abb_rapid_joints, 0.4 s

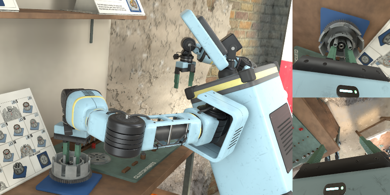R joints 142 63 -93 97 -76 107 -135, 479 -387 223, 0 0 -100, -16 -99 0, 110. L joints 131 79 -100 107 -86 93 138, 438 456 83, 0 0 -100, 94 35 0, 26. Torso joints 406. Base. Camera -372 1327 602, 51 -83 -24, -83 -54 9
T_ROB_R: MoveAbsJ [141.7,62.6,-93.3,96.7,-76.0,107.2,-135.0], vmax, fine, tool0;
T_ROB_R: g_MoveTo 110.0;
T_ROB_L: MoveAbsJ [130.7,79.0,-100.3,106.9,-86.4,92.5,138.2], vmax, fine, tool0;
T_ROB_L: g_MoveTo 25.6;
Set_torso [406.2];
Set_base [0.0,0.0,0.0];

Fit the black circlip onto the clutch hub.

T_ROB_R: MoveAbsJ [141.8,62.6,-93.3,96.6,-76.0,107.2,-135.0], vmax, fine, tool0;
T_ROB_L: MoveAbsJ [130.6,79.1,-100.1,107.0,-86.4,92.6,138.3], vmax, fine, tool0;
T_ROB_L: g_MoveTo 39.6;
Set_base [0.0,0.1,0.0];
